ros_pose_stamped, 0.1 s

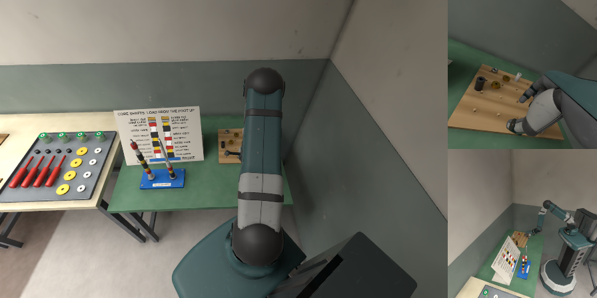R 462 -307 825, 30 1 -95, 55 -82 16, 24, tips 15 20 125, 15 74 126, 6 44 74. Base. Head -36 52. Camera 1 129 1645, 50 -36 -78, -58 -81 0
pose: {position: {x: 0.4617, y: -0.3074, z: 0.8249}, orientation: {x: 0.942, y: 0.299, z: 0.146, w: 0.041}}
gripper: {position: 0.0242}
thumb: {thumb_x: 0.0151, thumb_y: 0.0196, thumb_z: 0.1247}
index: {index_x: 0.0148, index_y: 0.0741, index_z: 0.1256}
middle: {middle_x: 0.0063, middle_y: 0.0436, middle_z: 0.0737}
base: {forward: 0.0000, left: 0.0000, turn_left: 0.000}
head: {pan: -0.621, tilt: 0.902}

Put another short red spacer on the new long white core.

pose: {position: {x: 0.4694, y: -0.3463, z: 0.8201}, orientation: {x: 0.956, y: 0.231, z: 0.180, w: 0.028}}
gripper: {position: 0.0241}
thumb: {thumb_x: 0.0153, thumb_y: 0.0188, thumb_z: 0.1247}
index: {index_x: 0.0147, index_y: 0.0737, index_z: 0.1256}
middle: {middle_x: 0.0063, middle_y: 0.0437, middle_z: 0.0739}
base: {forward: 0.0001, left: 0.0000, turn_left: 0.000}
